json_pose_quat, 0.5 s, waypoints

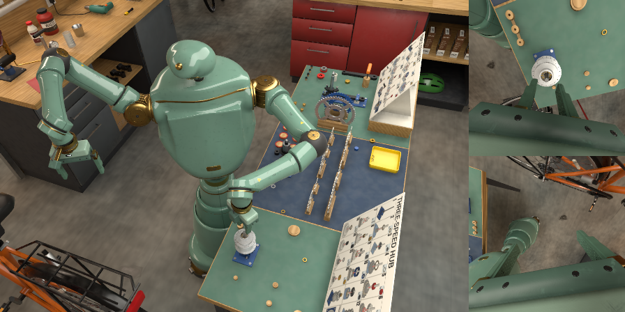R 306 -420 1269, 0 0 -100, 0 -100 0, 110. L 465 80 1045, 0 0 -100, 87 50 0, 36. Base. Camera 1147 38 2143, -68 4 -73, 13 99 -8
{"right": {"position": [0.306, -0.420, 1.269], "rotation": [0.000, -1.000, -0.002, -0.002], "gripper": 0.110}, "left": {"position": [0.465, 0.080, 1.045], "rotation": [0.001, -0.500, -0.866, 0.000], "gripper": 0.036}, "base": [0.000, 0.000, 0.000]}

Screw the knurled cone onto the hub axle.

{"base": [-0.042, 0.002, 0.125]}
